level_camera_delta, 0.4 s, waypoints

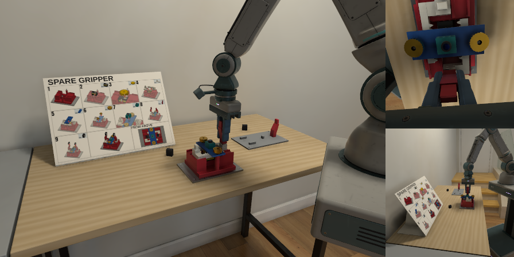R 98 310 776, -1 100 0, -43 0 90, 19. Base. Camera 415, 0 34 94, 100 -1 0

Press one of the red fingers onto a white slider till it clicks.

R500512500500500500481 B500500500
